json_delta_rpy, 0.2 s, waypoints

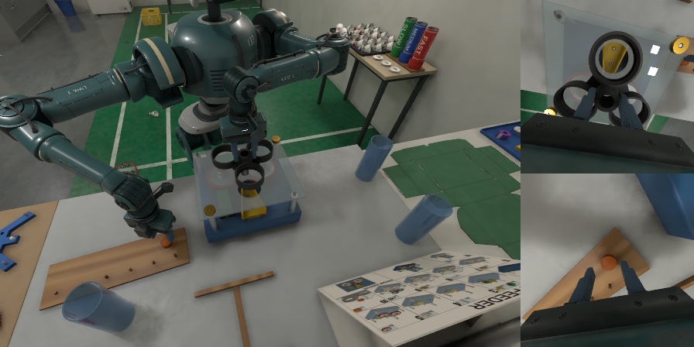R 315 -427 58, 0 0 -100, 77 63 0, 46. L 344 -139 229, 1 0 -100, -42 -91 0, 40. Base. Camera 730 -407 693, -50 42 -76, 64 77 1

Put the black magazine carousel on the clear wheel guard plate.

{"left": {"position": {"x": -1.1, "y": -0.4, "z": -1.0}, "grip": 0.28}, "base": {"forward": 0.1, "left": 0.0, "turn_left": 0.0}}
